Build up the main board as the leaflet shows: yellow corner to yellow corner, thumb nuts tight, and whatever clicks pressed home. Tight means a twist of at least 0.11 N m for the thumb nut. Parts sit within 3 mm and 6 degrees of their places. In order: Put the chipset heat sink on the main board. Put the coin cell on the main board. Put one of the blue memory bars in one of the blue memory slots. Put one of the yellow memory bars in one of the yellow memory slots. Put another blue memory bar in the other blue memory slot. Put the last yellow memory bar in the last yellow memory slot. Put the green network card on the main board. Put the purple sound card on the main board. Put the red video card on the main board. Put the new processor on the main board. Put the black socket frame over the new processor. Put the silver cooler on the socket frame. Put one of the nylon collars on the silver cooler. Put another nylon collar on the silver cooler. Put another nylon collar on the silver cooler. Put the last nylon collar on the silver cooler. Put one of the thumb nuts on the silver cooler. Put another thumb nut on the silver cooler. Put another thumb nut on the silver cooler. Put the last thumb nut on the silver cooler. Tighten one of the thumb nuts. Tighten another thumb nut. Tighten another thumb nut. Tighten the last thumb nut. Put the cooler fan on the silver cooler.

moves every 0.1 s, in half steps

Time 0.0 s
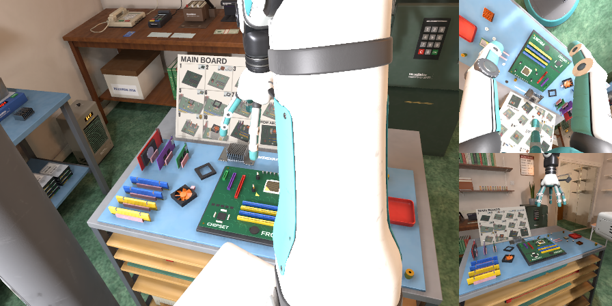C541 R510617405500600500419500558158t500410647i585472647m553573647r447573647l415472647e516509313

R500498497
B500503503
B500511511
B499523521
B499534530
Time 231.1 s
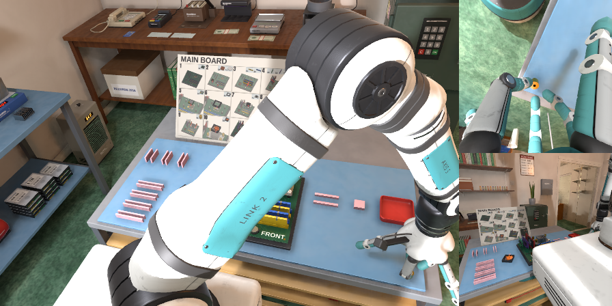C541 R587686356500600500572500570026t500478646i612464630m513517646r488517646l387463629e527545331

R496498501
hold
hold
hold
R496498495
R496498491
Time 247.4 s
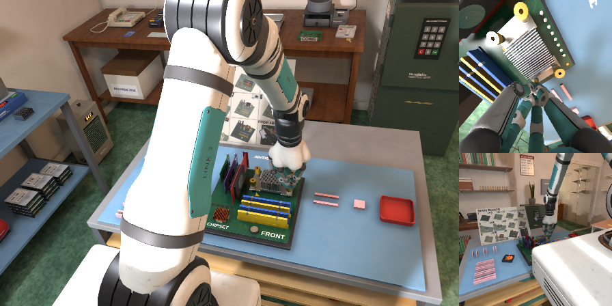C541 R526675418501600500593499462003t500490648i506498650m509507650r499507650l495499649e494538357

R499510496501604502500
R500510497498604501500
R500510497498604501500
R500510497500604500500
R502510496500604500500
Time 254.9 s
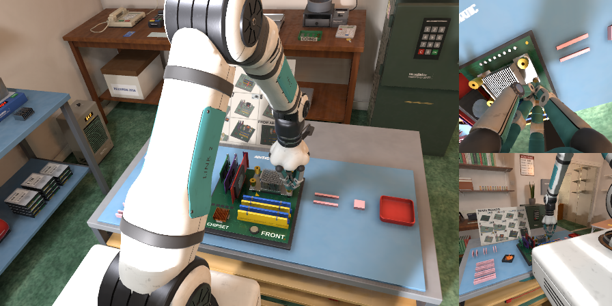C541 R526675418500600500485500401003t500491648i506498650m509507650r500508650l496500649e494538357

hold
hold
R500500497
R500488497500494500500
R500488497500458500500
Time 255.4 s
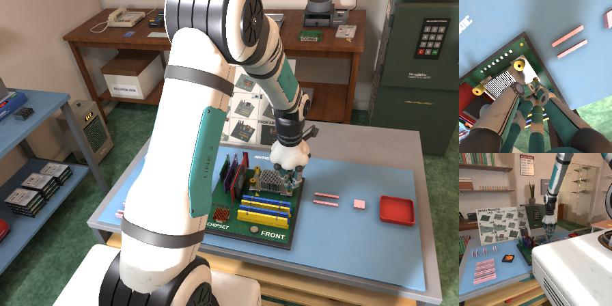C541 R526675418500600500479500402003t500491648i506498650m509507650r500508650l496500649e494537356

R499492496500420500500
R500496497500402500500
R502498499500398500500
R502498499500398500500
R499498498500398500500
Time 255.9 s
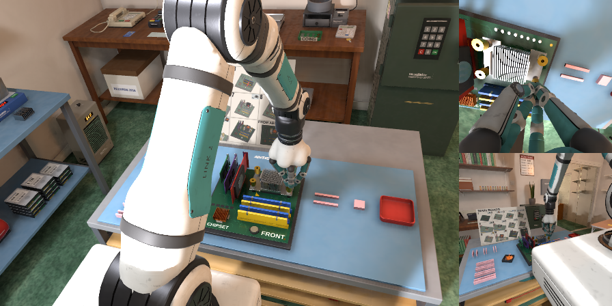C541 R526674418500600500562500421003t500491648i506498650m509507650r500508650l496500649e494537356

R499498498500398500500
R500500500500398500500
R502500499500398500500
R500498497500398500500
R500496497500398500500
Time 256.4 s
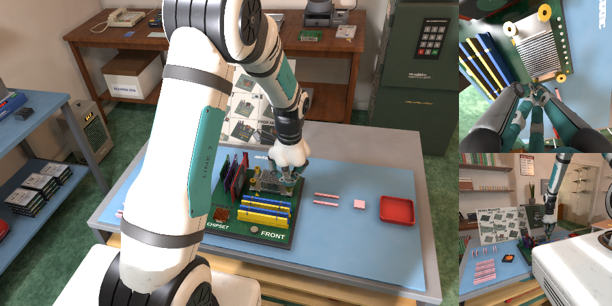C541 R526674418500600500600500506003t500491648i506498650m509507650r500508650l496500649e494537356

R500498497500398500500
R500500497500398500500
R500500497500398500500
R500498497498398501500
R500498497498398501500
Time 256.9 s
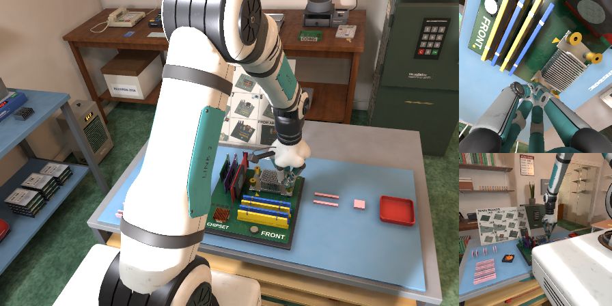C541 R526674418500600500551500586003t500491648i506498650m509507650r500508650l496500649e494537356

R500498497500396500500
R502500499500396500500
R502500499500398500500
R500498497500398500500
R500498497500398500500
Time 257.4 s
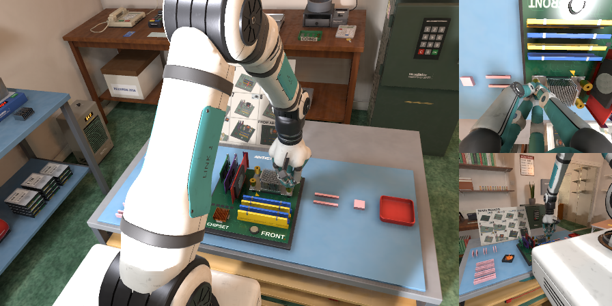C541 R526674418500600500458500591003t500491648i506498650m509507650r500508650l496500649e494537356

R500498497500398500500
R500498497500398500500
R500498497500398500500
R500500497500398500500
R500500497500398500500
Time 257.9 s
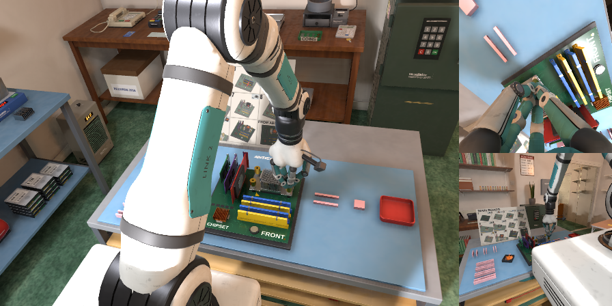C541 R526674418500600500401500517003t500491648i506498650m509507650r500508650l496500649e494537356

R500498497500398500500
R500498497500398500500
R499498498500398500500
R499500498500408500500
R500510497500444500500
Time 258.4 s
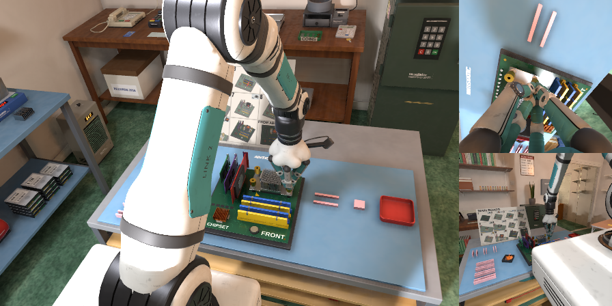C541 R526674418500600500428500430003t500491648i506498650m509507650r500508650l496500649e494537356

R500518497501492502500
R499514498501546502500
R499510498500584500500
R499510498500600500500
R500510497500604500500
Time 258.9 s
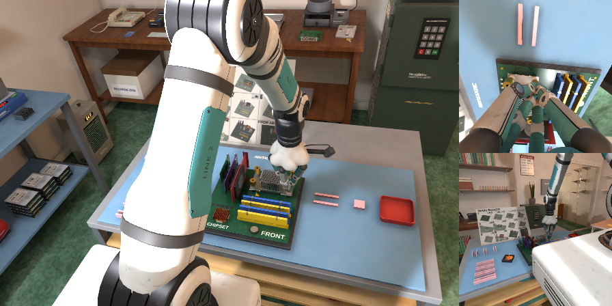C541 R526675418500600500406500467004t500491648i506498650m510507651r500508650l497500649e494538357

R500510497500606500500
R500510497500606500500
R500510497500604500500
R502510496500604500500
R502510496498604501500
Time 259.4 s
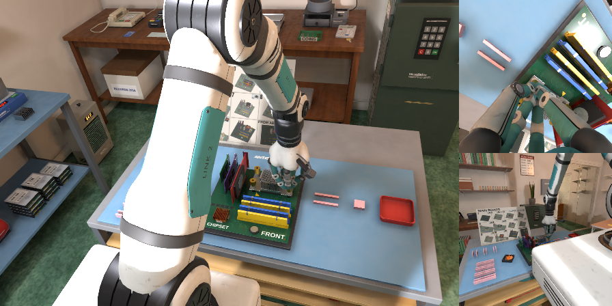C541 R526676418501600500419500559004t500491648i506498650m510507651r500509650l497500649e494538357

R502510496500604503500
R501510494500606500500
R501510494500606500500
R501510494500604500500m472468466
R501510494500604500500
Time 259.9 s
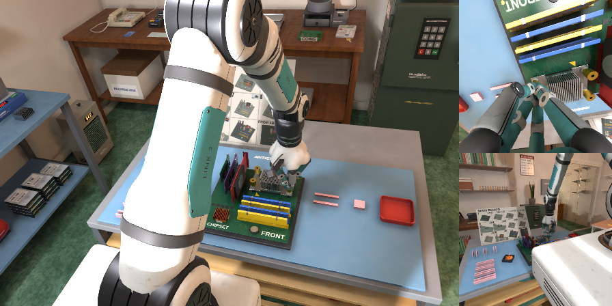C541 R526676418500600500503500600004t500491648i506498650m510507650r500509650l497500649e494538357

R499510496500604500500
R499510496500606503500
R501510494500606503500
R501510494500604500500
R501510494500604500500
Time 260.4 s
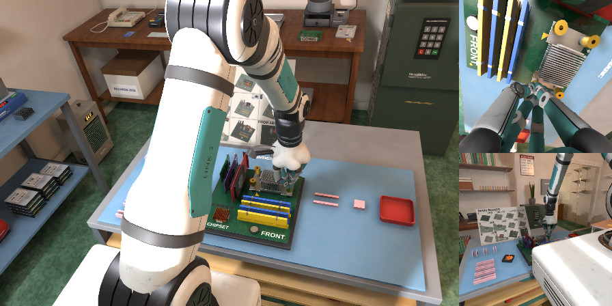C541 R526676418500600500584500554004t500491648i506498650m510507650r500509650l497500649e494538357

R500512493500604500500
R500512493498606501500
R498512494498606501500
R498512494500604500500
R499512496500604500500
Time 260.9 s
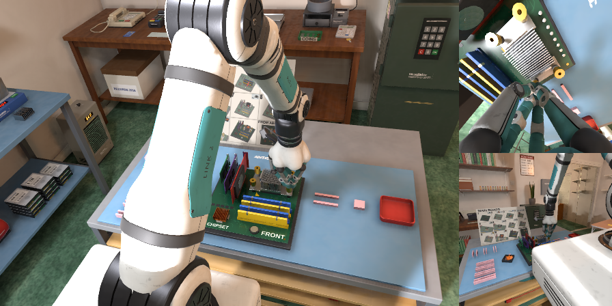C541 R526676418500600500592500461004t500491648i506498650m510507650r500509650l497500649e494538357

R499512496500604500500
R499512496500604500500
R499512496500606500500
R499512496500606503500
R499512496500604503500
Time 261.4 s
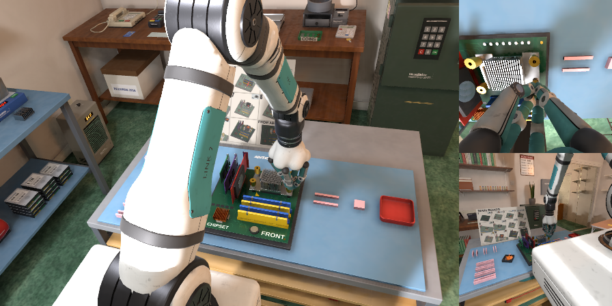C541 R526676418500600500519500402004t500491648i506498650m510507650r500509650l497500649e494538357

R499512496500592500500
R499512496499554498500
hold
hold
R500500497
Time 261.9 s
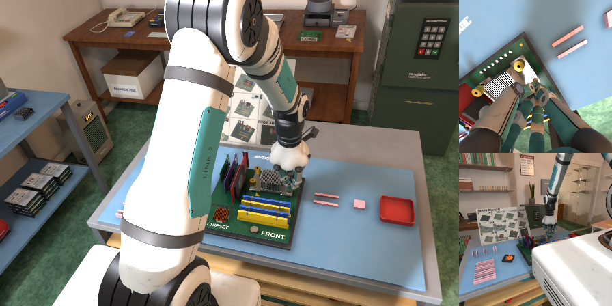C541 R526676418501600500477500403004t500491648i506498650m510507650r500509650l497500649e494538357

R500490497498494501500
R500488497500458500500
R500492497500420500500
R500498497500402500500
R500498497500398500500
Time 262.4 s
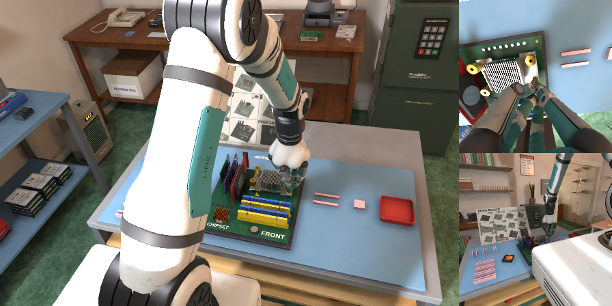C541 R526674418501600500527500404004t500491648i506498650m510507650r500509650l497500649e494537356

R500498497500398500500
R500498497501398502500
R500500497500398500500
R502500499500398500500
R500498500500398500500
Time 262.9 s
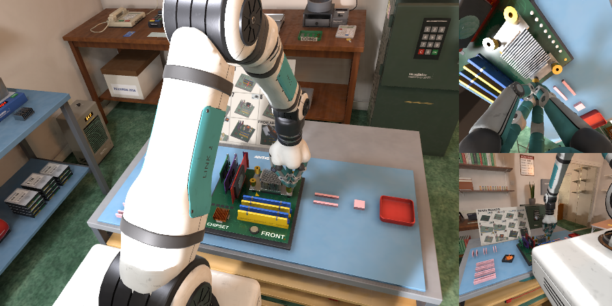C541 R526674418500600500595500468004t500491648i506498650m510507650r500509650l497500649e494537356

R500498497500398500500
R500498497500398500500
R499500498500398500500
R499500498500398500500
R499500498500398500500
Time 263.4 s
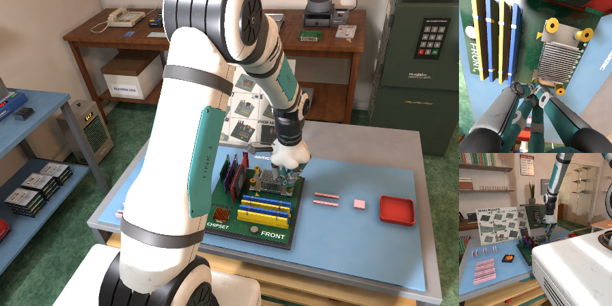C541 R526674418500600500580500560004t500491648i506498650m510507650r500509650l497500649e494537356

R500498497500398500500
R500498497500396500500
R502498499500396500500
R502498499500398500500
R500500497499398498500
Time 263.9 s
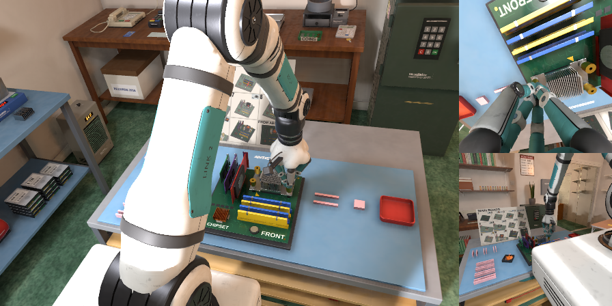C541 R526674418500600500495500600004t500491648i506498650m510507650r500509650l497500649e494537356

R500500497499398498500
R499498498500398500500
R502498499500398500500
R500498497500398500500
R500498497500398500500
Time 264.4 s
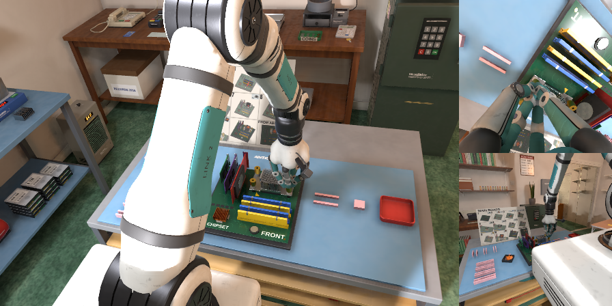C541 R526674418500600500415500553004t500491648i506498650m510507650r500509650l497500649e494537356

R499498498500398500500
R499498498500398500500
R500498497500398500500
R500498497500398500500
R500498497500398500500
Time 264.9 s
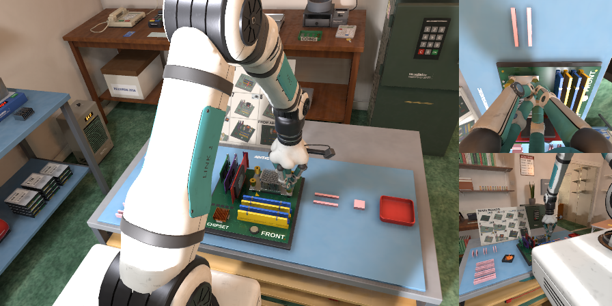C541 R526674418500600500408500460004t500491648i506498650m510507650r500509650l497500649e494537356

R500502497500408500500
R500510497500444500500
R500516497500492500500
R500512497500546500500
R499510496500584500500
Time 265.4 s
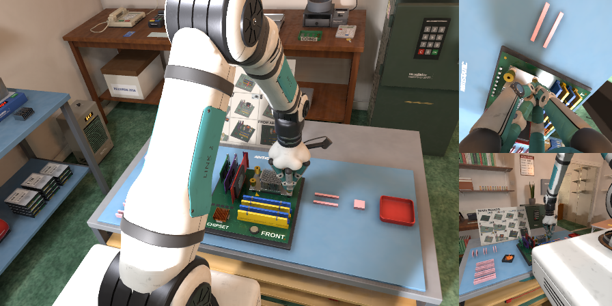C541 R526676418500600500424500435004t500491648i506498650m510507650r500509650l497500649e494538357

R499510496500600500500
R499510496500604500500
R501512494500606500500
R501512494500606500500
R501512494500604500500
